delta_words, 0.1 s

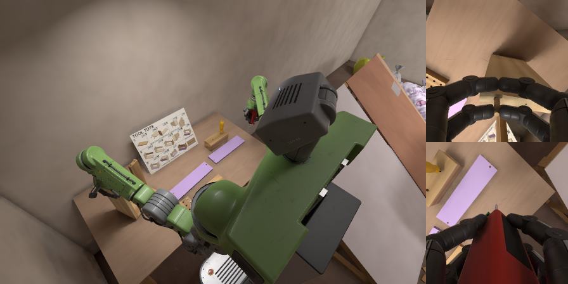R 275 823 971, 2 100 4, 100 -2 -7, 21, tips 19 -18 145, 18 19 146, -18 16 145, -18 -16 145. L -417 838 442, 0 100 -1, -97 0 24, 0, tips 19 7 130, 18 -5 130, -18 -9 131, -18 10 130. Base. Camera 1158, 3 74 68, 100 -3 0

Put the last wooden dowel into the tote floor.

R up 1 close 15t497534480i509451465m507452460r508548461 L right 1 down 4 away 2 tipaway 0t500499499i500503498m500505497r500495497 B500500500
